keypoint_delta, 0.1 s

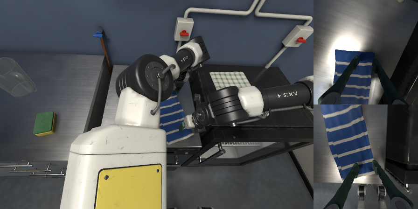R 190 616 277, -4 97 22, 98 0 20, 43. L 131 618 499, -3 99 14, 98 0 20, 44. Camera 1498, 6 84 55, 100 -7 0

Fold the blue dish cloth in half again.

R500494501500500500500500500 L500495500500500500500500500
